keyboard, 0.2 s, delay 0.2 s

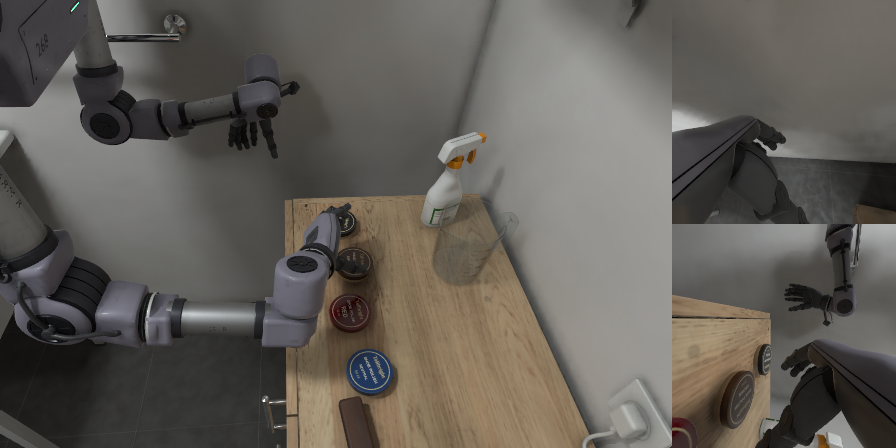R 47 626 529, 68 60 42, -44 -12 89, 92, tips 15 -7 124, 25 100 125, 5 100 125, -16 100 122, -39 98 105. L -161 672 886, 16 96 -24, 63 -28 -72, 96, tips 15 12 123, 26 -105 124, 5 -106 125, -16 -106 122, -40 -102 103. Camera 712, 3 73 68, 100 -4 0

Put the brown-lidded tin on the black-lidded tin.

R> d4 f9 w3 x1
